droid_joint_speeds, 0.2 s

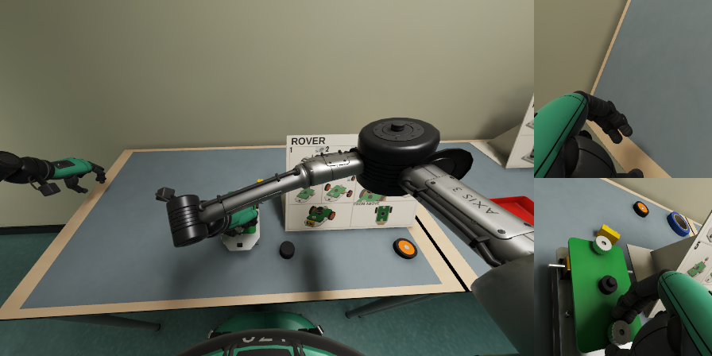R joints 87 1 -104 106 56 -108 140, 354 68 898, -1 0 -100, 82 -58 -1, 29, tips 14 24 124, 23 67 125, 7 69 126, -10 41 61, -21 39 55. L joints 83 74 -103 60 124 -32 -64, 541 593 870, 13 26 -96, -90 44 0, 37, tips 15 -21 124, 23 -72 125, 7 -72 125, -10 -40 66, -22 -39 59. Torso joints 287. Base. Head -2 42. Camera 118 -2 1341, 68 -2 -73, -3 -100 0

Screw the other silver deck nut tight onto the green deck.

[0.33, 0.36, -0.27, 0.58, -0.41, 0.79, -0.94, 0.70, 0.003, 0.005, 0.003, 0.000, 0.000, 0.000, 0.000, 0.000, 0.000, 0.000, 0.000, 0.000, 0.000, 0.000, 0.000, 0.01, 0.00, 0.00, -0.01, 0.01, -0.01, -0.01, 0.62, 0.000, 0.000, 0.000, 0.000, 0.000, 0.000, 0.000, 0.000, 0.000, 0.000, 0.000, 0.000, 0.000, 0.000, 0.000, -0.004, 0.000, 0.000, 0.00, 0.00, 0.00]
